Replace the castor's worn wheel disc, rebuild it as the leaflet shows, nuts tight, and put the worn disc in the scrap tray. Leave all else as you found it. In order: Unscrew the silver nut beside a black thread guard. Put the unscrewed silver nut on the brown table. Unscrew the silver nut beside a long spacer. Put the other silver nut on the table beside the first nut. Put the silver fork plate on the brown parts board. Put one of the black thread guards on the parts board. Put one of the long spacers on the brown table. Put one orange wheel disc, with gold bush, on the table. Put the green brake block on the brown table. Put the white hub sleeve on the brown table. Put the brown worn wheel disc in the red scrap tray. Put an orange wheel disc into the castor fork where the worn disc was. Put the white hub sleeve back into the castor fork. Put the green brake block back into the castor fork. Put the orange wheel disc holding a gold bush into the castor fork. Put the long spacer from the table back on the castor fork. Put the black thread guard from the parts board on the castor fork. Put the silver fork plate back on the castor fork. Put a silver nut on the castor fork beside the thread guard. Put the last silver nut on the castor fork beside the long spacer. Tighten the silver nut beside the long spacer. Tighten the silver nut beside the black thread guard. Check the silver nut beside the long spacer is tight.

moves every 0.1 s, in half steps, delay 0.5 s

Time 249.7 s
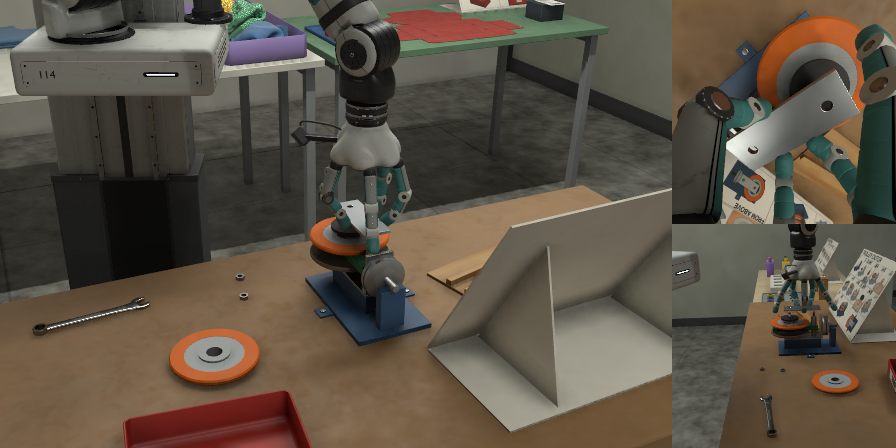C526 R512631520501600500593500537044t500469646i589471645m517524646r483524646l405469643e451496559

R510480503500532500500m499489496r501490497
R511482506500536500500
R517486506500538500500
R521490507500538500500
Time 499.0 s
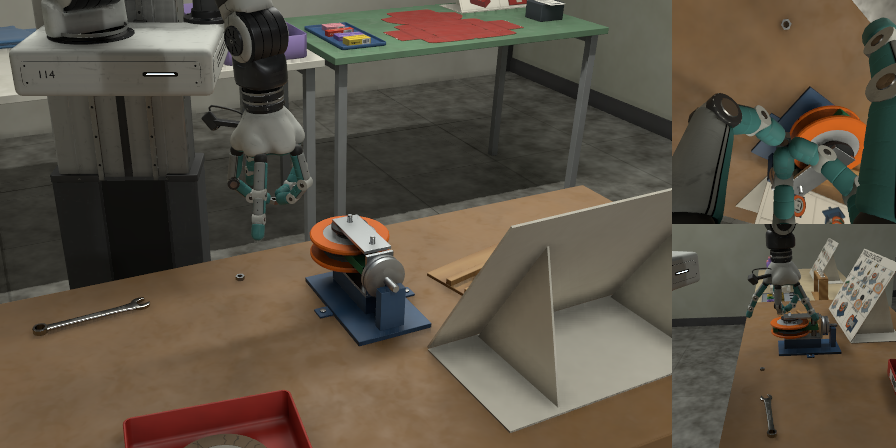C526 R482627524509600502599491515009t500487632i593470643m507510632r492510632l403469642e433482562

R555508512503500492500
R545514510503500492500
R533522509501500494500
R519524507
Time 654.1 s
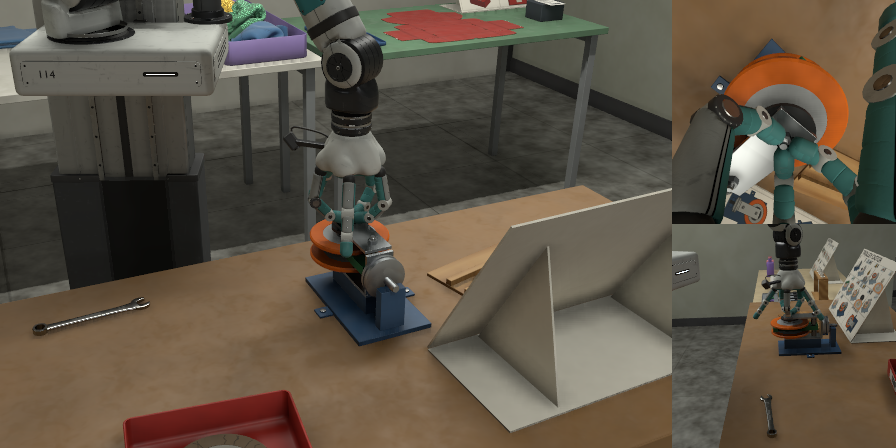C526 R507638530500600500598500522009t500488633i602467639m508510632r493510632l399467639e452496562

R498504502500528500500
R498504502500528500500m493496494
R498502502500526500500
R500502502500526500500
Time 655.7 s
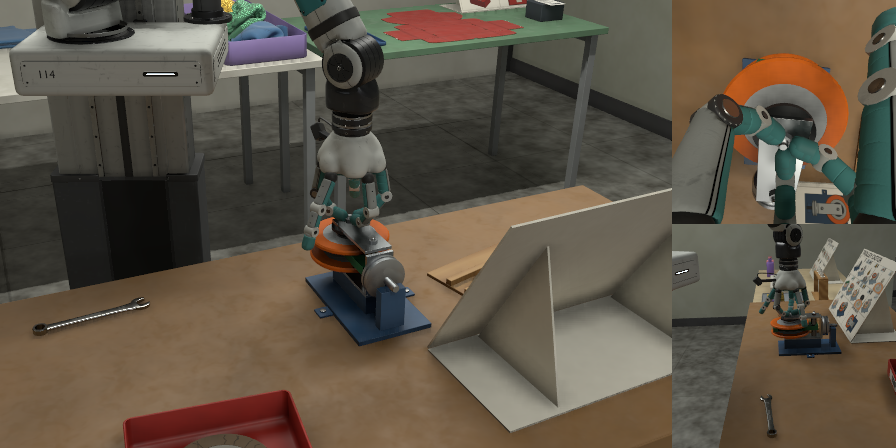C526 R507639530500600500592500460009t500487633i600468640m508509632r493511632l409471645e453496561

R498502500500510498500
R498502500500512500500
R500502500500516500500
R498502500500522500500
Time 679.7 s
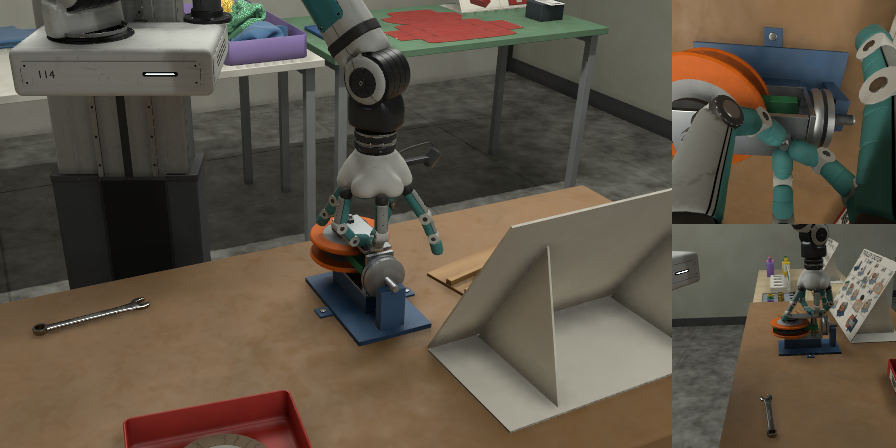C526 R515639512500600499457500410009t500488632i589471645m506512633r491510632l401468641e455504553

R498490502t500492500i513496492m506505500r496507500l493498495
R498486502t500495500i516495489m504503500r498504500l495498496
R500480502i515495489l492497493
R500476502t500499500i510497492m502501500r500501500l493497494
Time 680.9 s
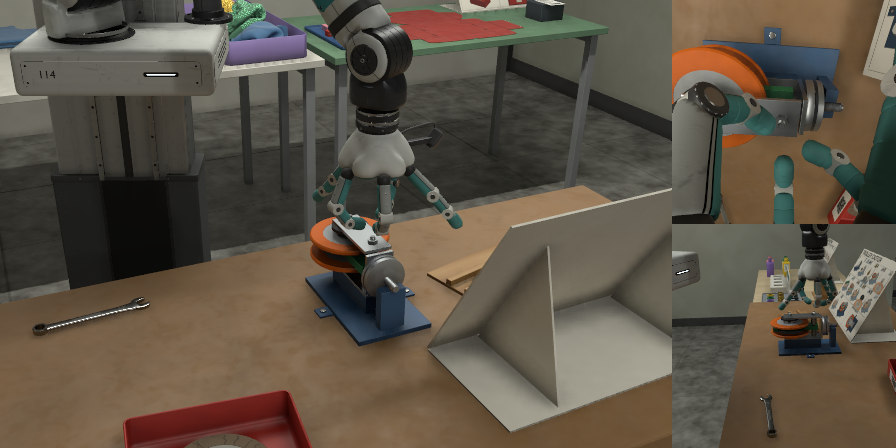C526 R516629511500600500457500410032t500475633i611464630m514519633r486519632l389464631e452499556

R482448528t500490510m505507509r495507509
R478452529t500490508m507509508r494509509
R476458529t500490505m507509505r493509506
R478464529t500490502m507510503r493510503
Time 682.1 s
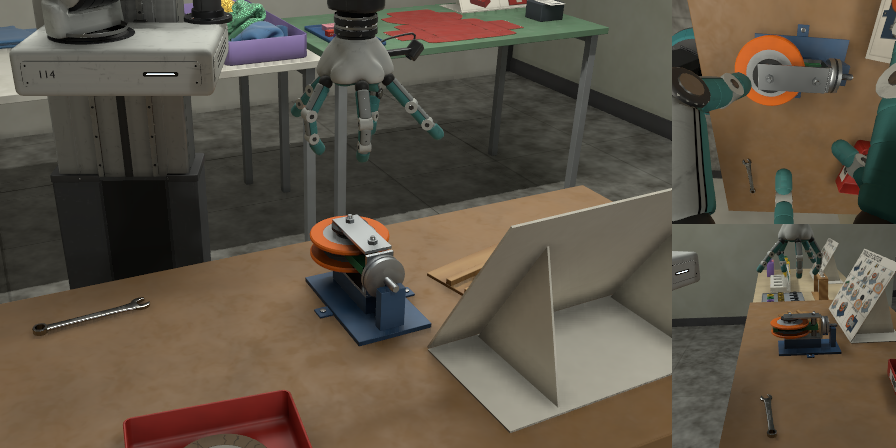C526 R508601524500600499457500410103t500440647i613464629m535548646r465548647l387464629e436480569

Rt500490500m507509500r494509500
Rt500491500m507509500r493509500
Rt500492500m505507500r495507500
hold
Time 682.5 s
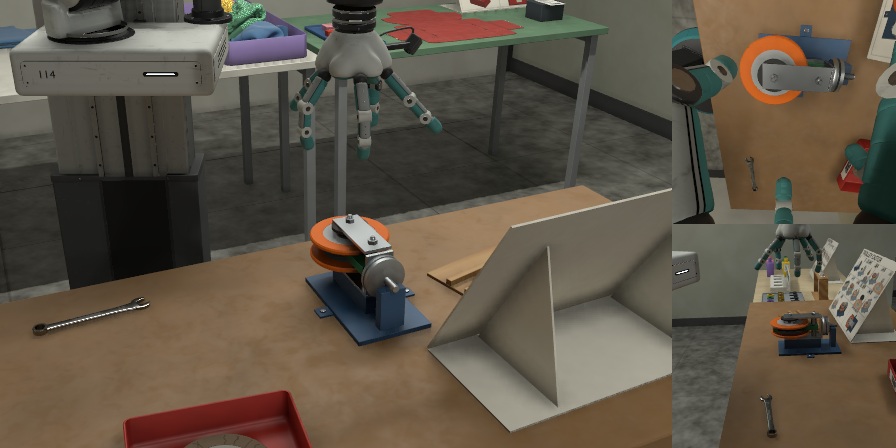C526 R508600525500600500457500410132t500425647i613464629m543560647r456560647l387464629e436480570

Rr499501500
hold
hold
hold
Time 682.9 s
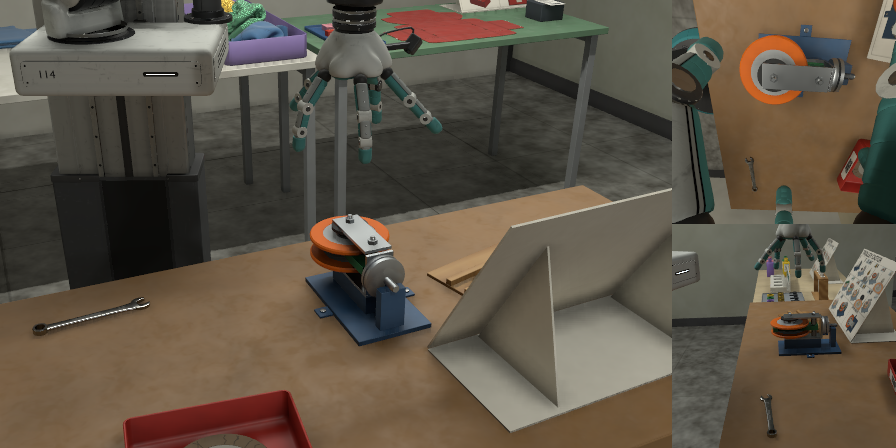C526 R508600525500600500457500410158t500412647i613464629m552572647r448572647l387464629e436480570

hold
hold
hold
hold
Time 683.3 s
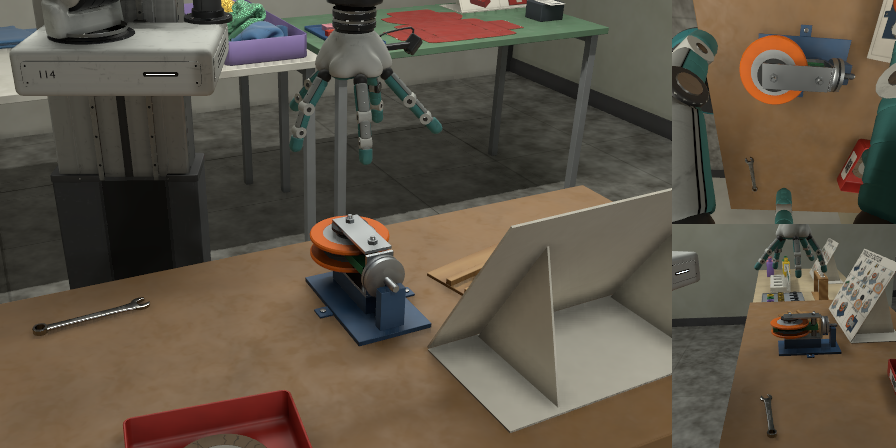C526 R508600525500600500457500410158t500410647i613464629m553573647r447573647l387464629e436480570

hold
hold
hold
hold
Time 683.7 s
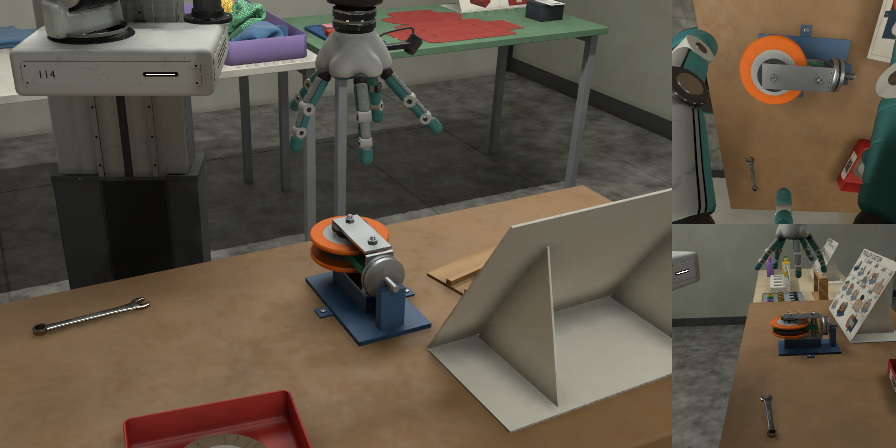C526 R508600525500600500457500410158t500410647i613464629m553573647r447573647l387464629e436480570

done
